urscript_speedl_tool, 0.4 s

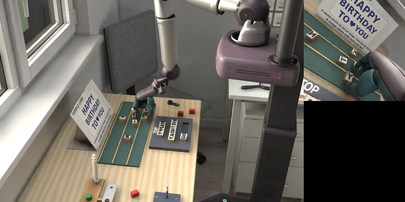R -35 944 1475, 0 100 0, -99 0 12, 18, tips 15 24 124, 15 70 125, 7 43 74, -10 40 66, -22 39 59. Base. Camera 986, 0 51 86, 100 0 0

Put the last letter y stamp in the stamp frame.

speedl(in_tool([-0.001, 0.000, 0.026, 0.00, 0.00, 0.00]), a=5)
rq_move(208)
set_thumb([0.000, 0.000, 0.000])
set_index([0.000, 0.000, 0.000])
set_middle([0.000, 0.000, 0.000])
set_ring([0.000, 0.000, 0.000])
set_little([0.000, 0.000, 0.000])
set_base([0.000, 0.000, 0.000])
